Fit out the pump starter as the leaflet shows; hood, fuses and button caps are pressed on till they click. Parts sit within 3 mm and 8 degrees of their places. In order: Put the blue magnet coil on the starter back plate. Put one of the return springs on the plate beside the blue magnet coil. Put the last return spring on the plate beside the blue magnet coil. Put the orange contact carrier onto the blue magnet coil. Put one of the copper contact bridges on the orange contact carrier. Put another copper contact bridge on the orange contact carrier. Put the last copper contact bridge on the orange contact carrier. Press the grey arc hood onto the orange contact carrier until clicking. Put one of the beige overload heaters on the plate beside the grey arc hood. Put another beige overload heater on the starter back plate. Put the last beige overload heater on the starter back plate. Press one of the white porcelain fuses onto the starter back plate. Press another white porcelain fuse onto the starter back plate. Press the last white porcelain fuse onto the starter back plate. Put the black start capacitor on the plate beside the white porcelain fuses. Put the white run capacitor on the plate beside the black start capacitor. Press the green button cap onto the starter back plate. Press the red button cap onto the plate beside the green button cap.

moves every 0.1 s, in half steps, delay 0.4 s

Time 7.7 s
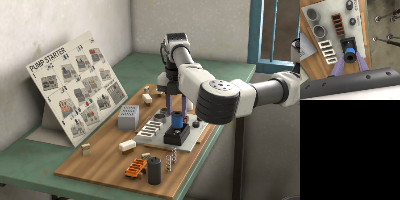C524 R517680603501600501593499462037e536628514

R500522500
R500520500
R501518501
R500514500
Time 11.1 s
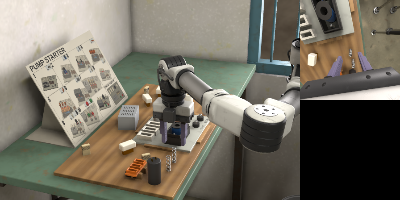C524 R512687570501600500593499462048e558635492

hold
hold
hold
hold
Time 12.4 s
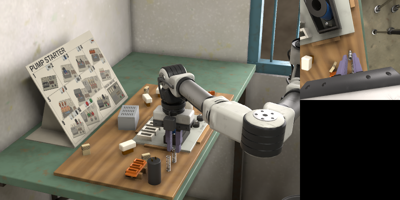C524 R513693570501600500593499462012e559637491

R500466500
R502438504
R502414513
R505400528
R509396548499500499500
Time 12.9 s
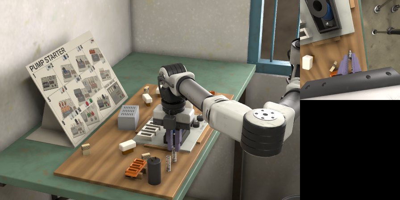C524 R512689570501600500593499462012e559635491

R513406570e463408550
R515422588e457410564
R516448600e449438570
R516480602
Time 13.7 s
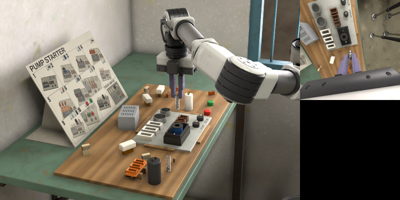C524 R516658593501600499593499463012e547611506

R503576518
R502556507
R501532501
R500514500
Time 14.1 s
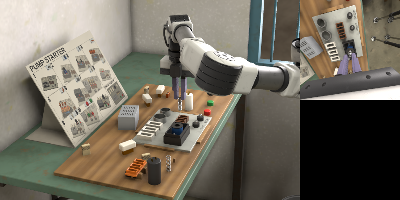C524 R519669609501600499593499463012e537612519

hold
hold
hold
R500506500
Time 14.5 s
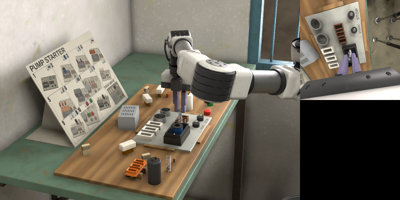C524 R519680610501600499593499463012e534617521

R499512501
R499518501
R499520501
R501522501
R501522501
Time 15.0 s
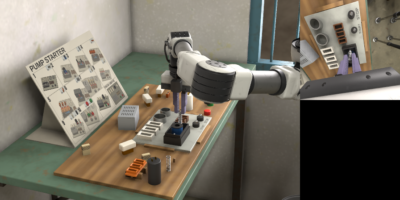C524 R519681610501600500593499463012e534618521

R500522500
R500522500
R500520500
R500516500
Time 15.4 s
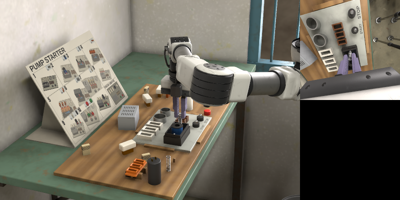C524 R519686611501600499593499463012e533620521

hold
hold
hold
R500500500501500499517
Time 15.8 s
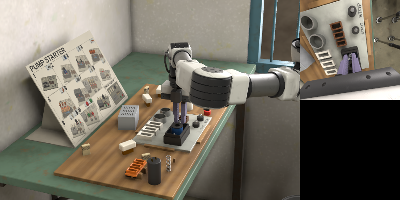C524 R519690610501600499593499463012e532622521

hold
R500500500500500500500
hold
hold
hold
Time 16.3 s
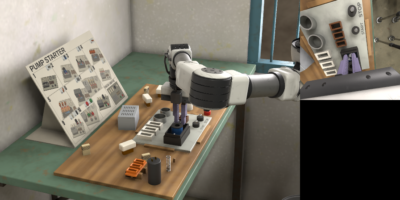C524 R519690610501600500593499463012e533622521

R498488496
R498466490
R492450466
R486448431
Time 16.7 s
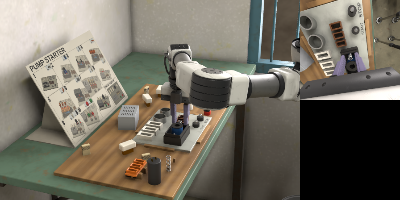C524 R519691610501600500593499463029e532622521

R478458401
R473476383
R471494376
R471506373
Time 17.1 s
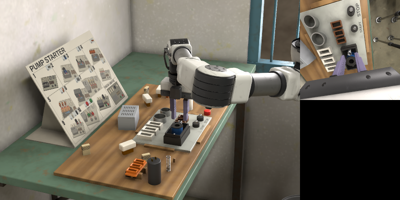C524 R519684607501600500593499463029e535619518

R473516380
R477526394
R482530420
R488530450
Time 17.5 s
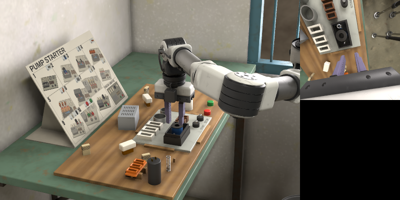C524 R512679581501600500593499463029e554620497

R493522475
hold
R499502499
hold
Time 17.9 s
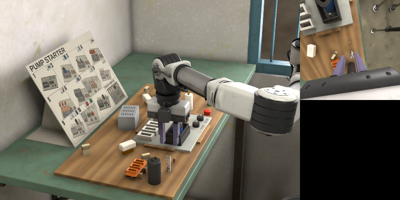C524 R508684560502600500593499463029e565624489

hold
R501516499
R501530499
R501532499
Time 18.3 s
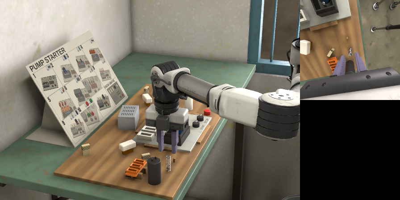C524 R507686558502600500593499462029e565625488

R500526500
R500514500
hold
hold
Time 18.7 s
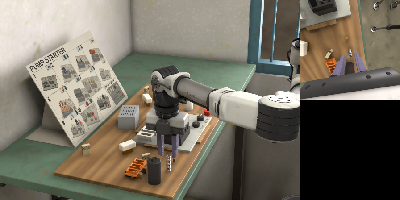C524 R508690558502600500593498463029e565626488

R500500500500500500477
hold
hold
hold
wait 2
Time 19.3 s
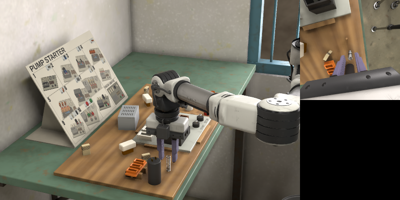C524 R508693558502600500593499463029e565628488

R500496500
R500476500
R501454501
R502444513
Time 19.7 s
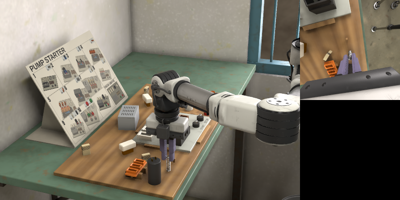C524 R508693558502600500593499463012e565628488

R505446531
R509450562
R515456591
R517464611
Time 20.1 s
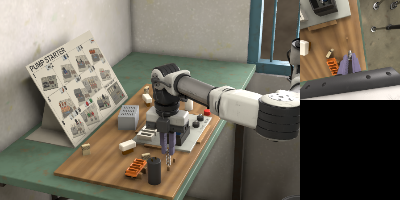C524 R508686558501600500593499463012e566626488

R519478618
R518498607
R515516588
R509528556
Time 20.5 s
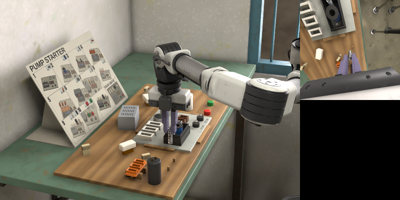C524 R511675577501600500593499463012e555617497

R503532527
R501522508
hold
hold
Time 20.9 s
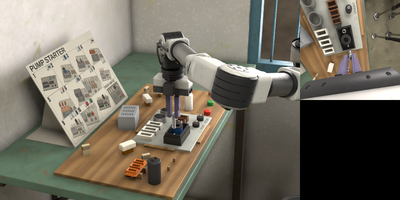C524 R513676594501600499593499463012e544616507

hold
R500506500
R500514500
R500518500
R499520499
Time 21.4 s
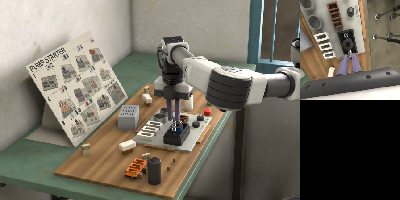C524 R514680596501600500593499463012e542617510

R500522500
R499522501
R499522501
R500522500
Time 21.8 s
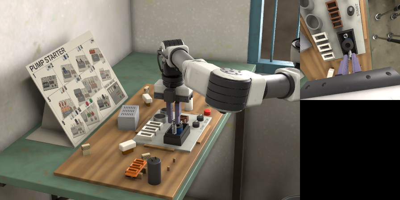C524 R514683596501600500593499463012e541619510

R500520500
R500516500
R500510500
hold
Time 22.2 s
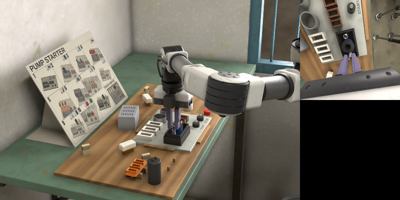C524 R513688596501600500593499463012e541621510

hold
R500500500500500500532
hold
hold
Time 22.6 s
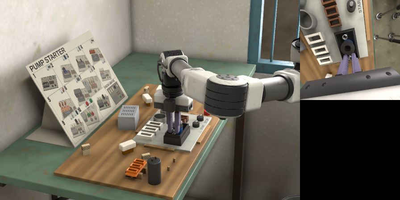C524 R514691596501600500593499463012e540622510

hold
hold
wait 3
R497490495
R489470485
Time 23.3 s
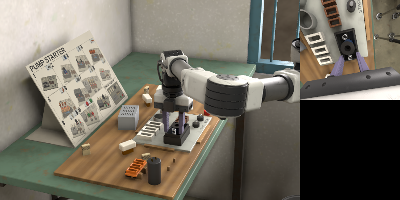C524 R514691596501600500593499463043e540622510

R474456463
R455452433e536492462
R439458412
R432468399
R427484395
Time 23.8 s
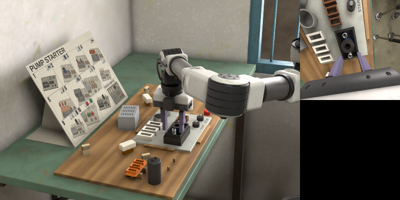C524 R512687594501600500593499462044e543620508

R426500394
R433522403
R446546423
R463556448
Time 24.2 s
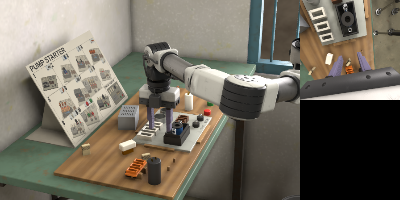C524 R501679578501600500593499463044e549620501

R482550476
R494534492
hold
R500504500
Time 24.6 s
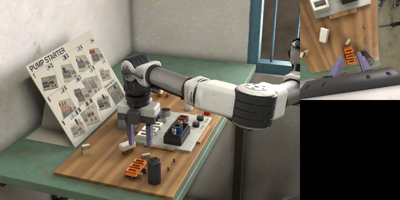C524 R486685556502600500593498463044e554626496

hold
hold
R499506499
R498514496
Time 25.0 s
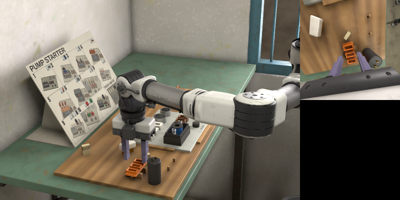C524 R484691554501600500593499463044e554628496

R500522497
R500526500
R500524500
R500518500
R500510500
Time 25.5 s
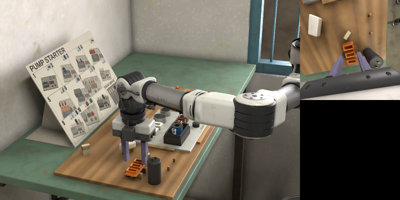C524 R484692554501600500593499462044e554628496

hold
hold
hold
R500500500501500501480
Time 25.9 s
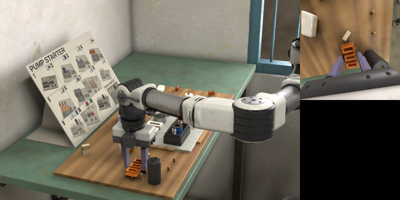C524 R484697554501600500593499463044e554631495

hold
hold
hold
hold
hold
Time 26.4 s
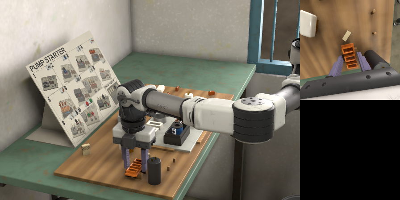C524 R484697554501600500593499463043e554631495

R500486500
R500462500
R509440511
R520424529
R536424553499500499500
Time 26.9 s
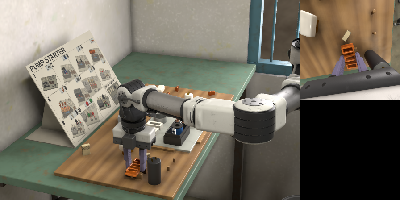C524 R484697554501600500593499462033e554631495

R552438580
R563458598
R569474603
R570490605
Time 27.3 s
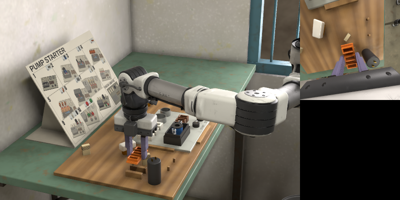C524 R487684558500600500593500463033e554623496

R570502608
R564512602500500500500
R556520590
R544526568
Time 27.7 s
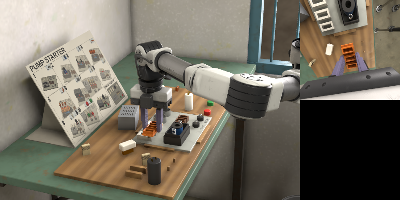C524 R500676579501600499593499463033e548617503

R528528544
R515520522
R506510508
hold
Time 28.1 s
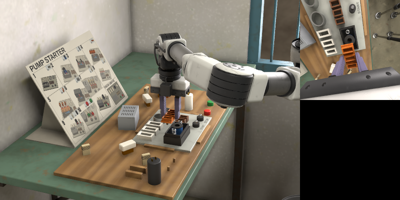C524 R514679599501600499593499463033e539616513

hold
hold
R499506499
R499512499
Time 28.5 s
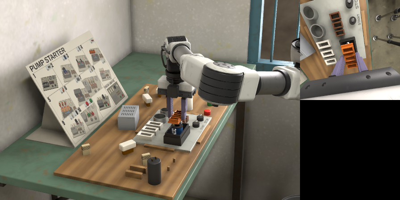C524 R516682603501600499593499463033e538617515

R500516500
R501518501
R501518501
R500516500
R500510500
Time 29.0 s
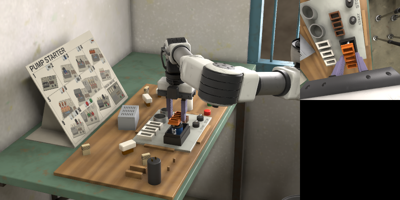C524 R516684603501600499593499463033e538617515

R500504500
hold
hold
R500500500500500500514
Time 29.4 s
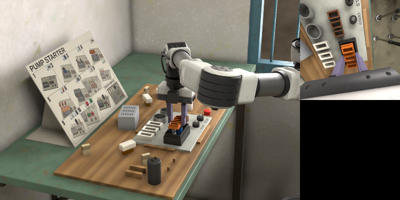C524 R516688603501600499593499463033e537619515

R500500500500500500511
hold
hold
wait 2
R499486501
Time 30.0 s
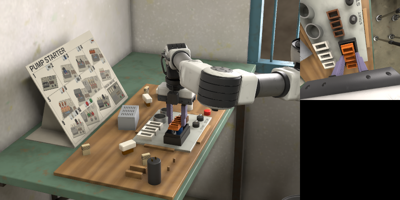C524 R516688603501600500593499463035e537619515

R499462504500502500500
R499438526500514500500
R496424555500530500500
R495430587500544500500
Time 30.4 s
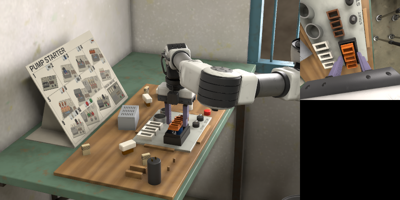C524 R516688603501600499593499463044e537619515

R494448612500556500500
R494468628500566500500
R494484634500568500500
R493500635501568501500
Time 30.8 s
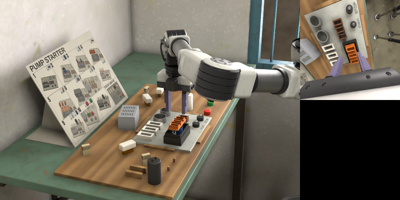C524 R516676609501600500588499453044e535614520

R493510635503568500500
R493522635503568500500
R494532634501568501500
R492544629501566501500
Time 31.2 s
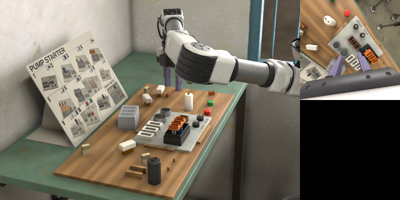C524 R515668639501600499553499416044e523614552

R492556624501564501500
R494570609503556500500
R494578588503544500500
R495574560501530501500
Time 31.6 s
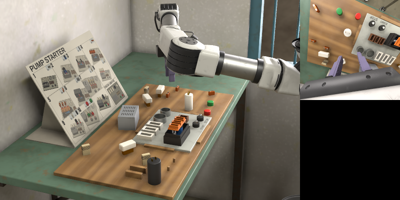C524 R514673667501600499506499400044e521621580

R498560530501516501500
R496540510
R497518500501500501500
hold
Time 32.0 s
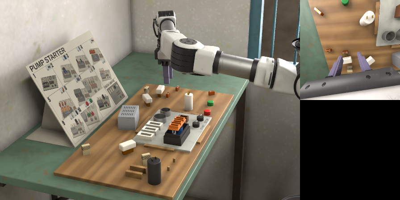C524 R513687688502600499469500405044e525630600

hold
hold
R499514501500500500496
R500526503
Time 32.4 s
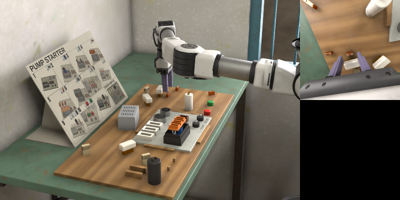C524 R512694691501600500464500407044e525633601

R500530503
R499522501500500500506
R500512500
hold
